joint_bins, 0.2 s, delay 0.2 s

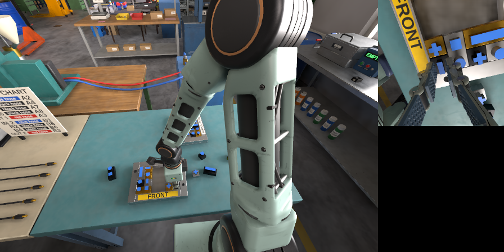R joints -5 24 30 142 -34 21 -26, 276 162 58, -1 0 -100, 100 3 -1, 18. Torso joints 415. Base. Camera 0 129 702, 69 -6 -72, -8 -100 0

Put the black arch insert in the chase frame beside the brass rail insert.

146 121 131 122 145 137 122 35 128 128 128 128
